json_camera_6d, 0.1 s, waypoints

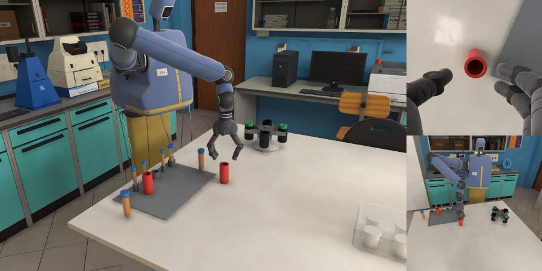R 98 89 1429, 2 92 38, -96 -9 25, 66, tips 0 -45 176, 15 44 178, -15 43 178. Base. Camera 1666, -2 -93 -38
{"arm": {"position": [0.098, 0.089, 1.429], "rotation": [-0.264, 0.374, -0.889, -0.964, -0.086, 0.251], "gripper": 0.066, "thumb": [0.000, -0.045, 0.176], "index": [0.015, 0.044, 0.178], "middle": [-0.015, 0.043, 0.178]}, "base": [0.000, 0.000, 0.000]}

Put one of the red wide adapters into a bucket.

{"arm": {"position": [0.098, 0.091, 1.429], "rotation": [-0.265, 0.369, -0.891, -0.964, -0.084, 0.252], "gripper": 0.066, "thumb": [0.000, -0.045, 0.176], "index": [0.015, 0.044, 0.178], "middle": [-0.015, 0.044, 0.178]}, "base": [0.000, 0.001, 0.000]}
